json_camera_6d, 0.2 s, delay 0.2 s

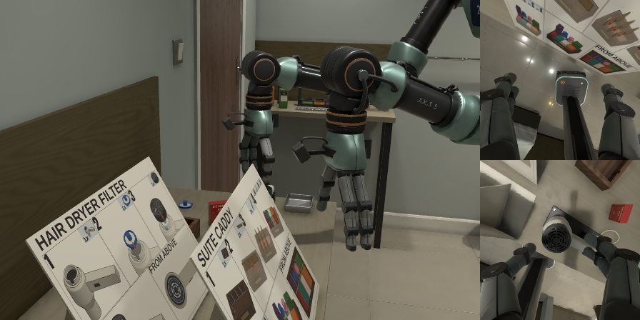R 40 26 1191, -1 96 29, -36 -27 89, 75, tips 0 -47 146, 12 45 146, -12 45 146. L 157 95 830, -1 96 29, -22 -29 93, 126, tips 0 75 145, 12 -74 147, -12 -74 147. Base. Camera 581, 2 -96 -29
{"right": {"position": [0.040, 0.026, 1.191], "rotation": [-0.931, 0.093, -0.353, -0.365, -0.272, 0.890], "gripper": 0.075, "thumb": [0.000, -0.047, 0.146], "index": [0.012, 0.045, 0.146], "middle": [-0.012, 0.045, 0.146]}, "left": {"position": [0.157, 0.095, 0.830], "rotation": [-0.976, 0.050, -0.212, -0.218, -0.285, 0.933], "gripper": 0.126, "thumb": [0.000, 0.075, 0.145], "index": [0.012, -0.074, 0.147], "middle": [-0.012, -0.074, 0.147]}, "base": [0.000, 0.000, 0.000]}

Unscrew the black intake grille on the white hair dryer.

{"right": {"position": [0.040, 0.034, 1.185], "rotation": [-0.971, 0.057, -0.233, -0.240, -0.282, 0.929], "gripper": 0.076, "thumb": [0.000, -0.047, 0.146], "index": [0.012, 0.046, 0.146], "middle": [-0.012, 0.046, 0.146]}, "left": {"position": [0.157, 0.095, 0.830], "rotation": [-0.976, 0.051, -0.212, -0.218, -0.285, 0.933], "gripper": 0.126, "thumb": [0.000, 0.075, 0.145], "index": [0.012, -0.074, 0.147], "middle": [-0.012, -0.074, 0.147]}, "base": [0.000, 0.000, 0.000]}
